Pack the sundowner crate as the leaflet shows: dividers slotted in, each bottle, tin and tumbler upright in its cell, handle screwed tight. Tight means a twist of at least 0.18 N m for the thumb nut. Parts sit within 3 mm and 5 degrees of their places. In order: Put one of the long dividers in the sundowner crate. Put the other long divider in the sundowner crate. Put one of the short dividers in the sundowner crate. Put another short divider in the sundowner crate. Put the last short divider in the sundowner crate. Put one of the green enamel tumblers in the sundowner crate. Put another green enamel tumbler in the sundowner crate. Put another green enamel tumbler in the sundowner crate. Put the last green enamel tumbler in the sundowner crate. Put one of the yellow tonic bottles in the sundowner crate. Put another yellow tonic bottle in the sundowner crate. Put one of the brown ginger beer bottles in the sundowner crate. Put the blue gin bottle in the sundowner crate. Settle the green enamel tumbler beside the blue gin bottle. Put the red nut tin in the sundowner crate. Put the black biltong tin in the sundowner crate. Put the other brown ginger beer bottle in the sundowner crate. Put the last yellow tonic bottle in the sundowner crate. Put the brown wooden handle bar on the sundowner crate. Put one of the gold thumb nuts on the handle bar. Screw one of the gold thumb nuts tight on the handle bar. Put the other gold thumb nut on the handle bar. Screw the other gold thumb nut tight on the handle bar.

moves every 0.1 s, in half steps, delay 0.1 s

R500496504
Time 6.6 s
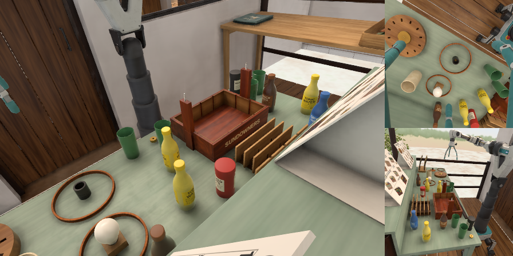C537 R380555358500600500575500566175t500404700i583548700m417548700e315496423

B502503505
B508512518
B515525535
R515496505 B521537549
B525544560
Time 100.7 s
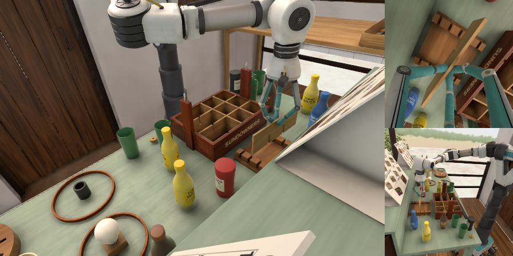C537 R554603390501600499434501575000t500492698i502505698m495504698e461527400

R450492533501544502500
R450496533500546500500
R451496535500546500500
R449498536502546499500
R449500539503544501500
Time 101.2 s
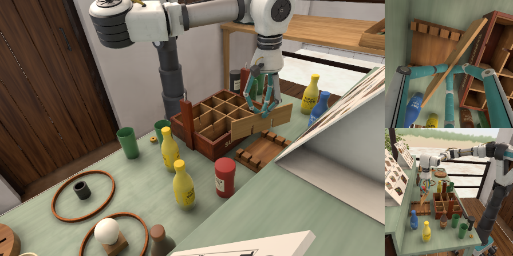C537 R544601396501600499461501592000t500492698i502505698m495504698e451527398

R448500537503544501500
R449498536501544502500
R448496534500546500500
R448494534500546500500
R447494532500546500500
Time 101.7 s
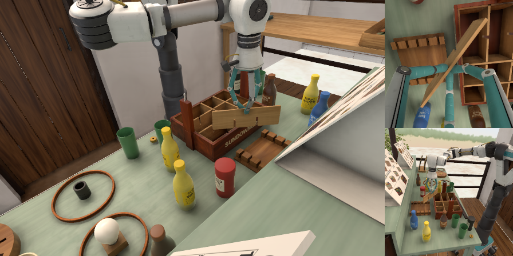C537 R533601403501600500494500600000t500492698i502505698m495504698e440526398

R448496534501544502500
R447498532501544502500
R447498532501544502500
R447498532500546500500
R448498534500546500500
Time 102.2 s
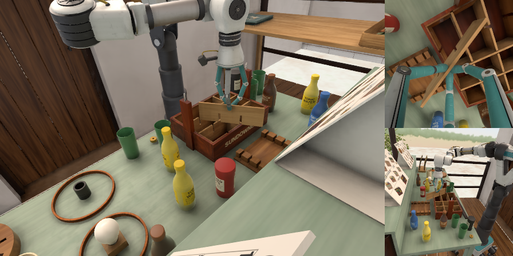C537 R522601410501600499529500596000t500492698i502505698m495504698e430523398

R448498534503546501500
R448498534503544501500
R448498534503544501500
R449496536500544500500
R454498533500538500500
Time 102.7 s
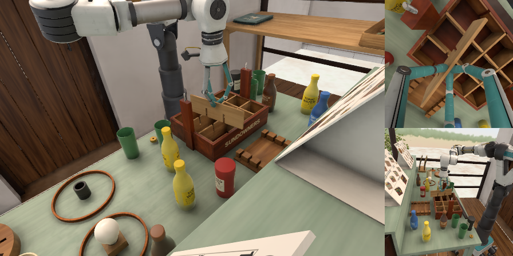C537 R510601416501600500560500580000t500492698i502505698m495504698e420519398

R466504525500526500500
R480510517501516502500
R490510511
R494506506
R496502505500500500500
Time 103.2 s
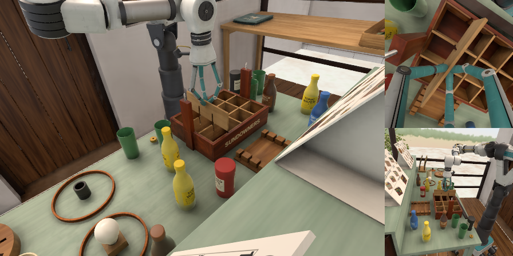C537 R503602421500600500574500567000t500492698i502505698m495504698e415517399

hold
hold
hold
R501502506500492500500
R501504509500486500500
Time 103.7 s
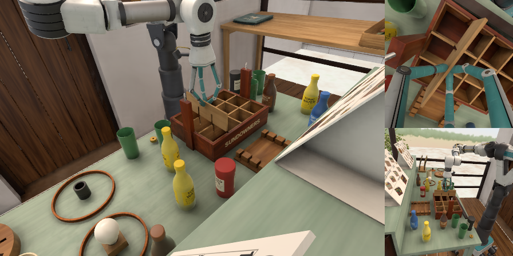C537 R503603421500600500574500567000t500492698i502505698m495504698e415517399

R501506509
R499506506
R498506504
R499506503
R499504503
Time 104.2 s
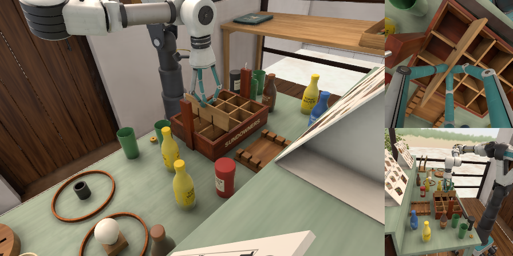C537 R503605422500600500570500571000t500492698i502505698m495504698e415518399

hold
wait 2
R499498503
R499500503
R499502503
R499506503
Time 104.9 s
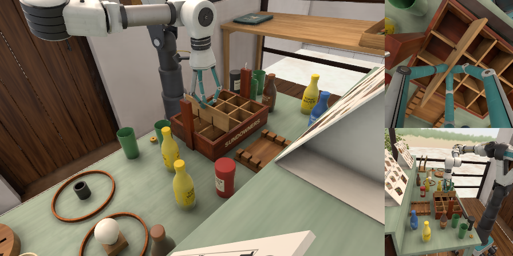C537 R503606422500600500570500571000t500492698i502505698m495504698e415518399

R499506503
R499506503
R499506503499500498500
R499506503
R499508503
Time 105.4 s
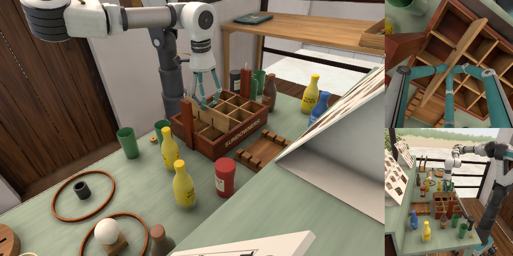C537 R503608422501600500570499571000t500492698i502505698m495504698e415519400

R499508503499500498500
R500506504
hold
R499500506
hold
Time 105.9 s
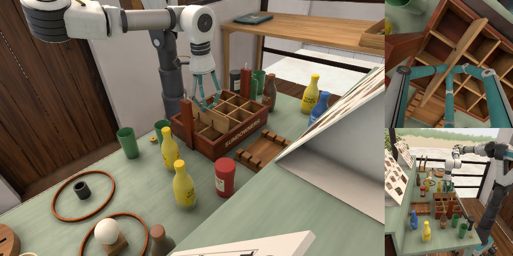C537 R503609422501600500570499571000t500492698i502505698m495504698e415519400

hold
R499498503
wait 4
R499498503
R499502503
R499508503
R499512503
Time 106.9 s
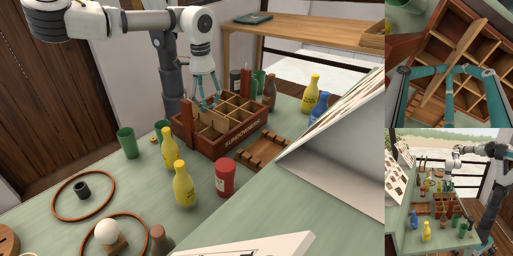C537 R503610422502600500570499571000t500492698i502505698m495504698e415520400

R498512504
R498512504
R498508504
R499506503
hold
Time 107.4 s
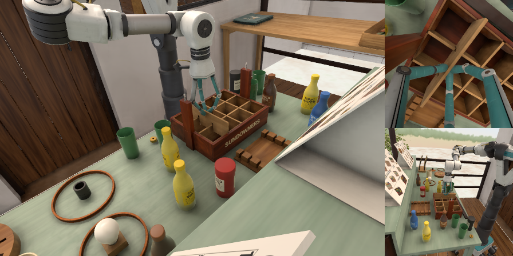C537 R503613422501600500570499571000t500492698i502505698m495504698e415521400

hold
hold
R499500503
R499504503
R499510503
R498512501
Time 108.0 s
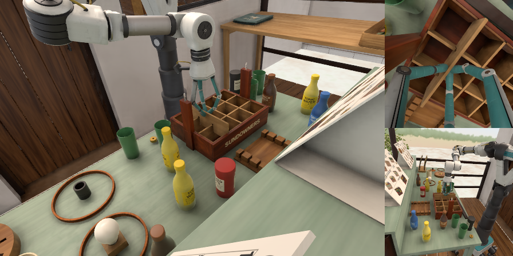C537 R503614422501600500570499571000t500492698i502505698m495504698e415521400

R498514501
R498514501
R499512503
R499508503
R499504503e496490498
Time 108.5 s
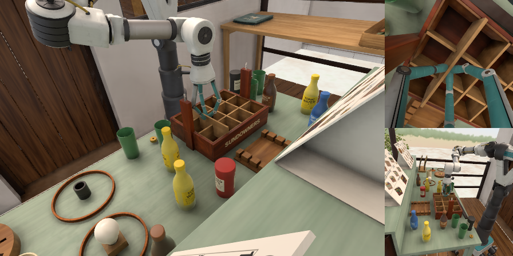C537 R503618422501600500570499571000t500492698i502505698m495504698e415522400

hold
hold
hold
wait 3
R499500503
R499504503
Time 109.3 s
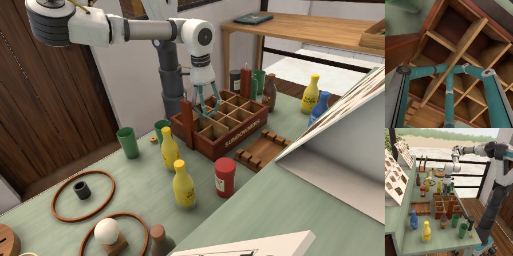C537 R503618422502600500570499571000t500492698i502505698m495504698e416522400

R499510503
R499514503
R499516503
R500516504
R500514504
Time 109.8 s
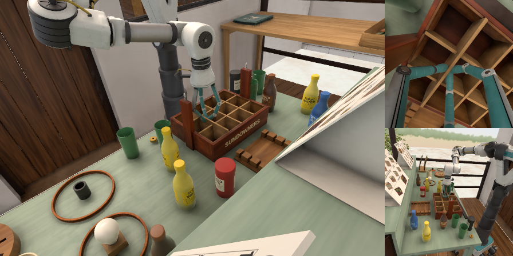C537 R503621422501600500570499571000t500492698i502505698m495504698e416523400

R500510504
hold
hold
hold
Rt500523490i473482484m527483485
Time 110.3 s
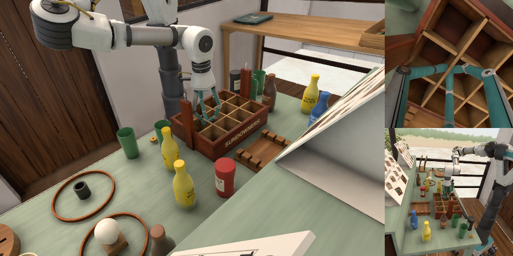C537 R503623422502600500570499571002t500491698i502505699m494505699e417524400

Rt500508497i490493496m510494496
R500498504t500499500i501500500m499500500
Rt500499500i501500500m499500500
Rt500499500i502501500m499501500
Rt500499500m499501500
Rt500498500i502501500m498501500
Rt500498499
hold
Rt500499500i505501500m498501500
Rt500500501i506501500m497501500
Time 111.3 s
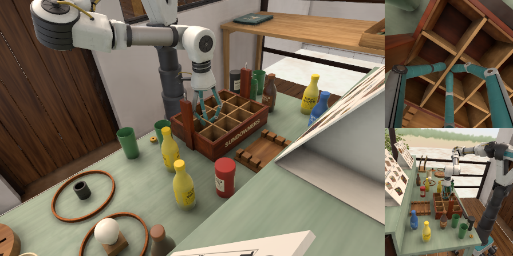C537 R503623422501600500570499571010t500487698i506507699m491507699e417524400

Rt500499501
Rt500499501
Ri502499501m499500501
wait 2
R501488502
R502478503t500499501i501501500m499500500
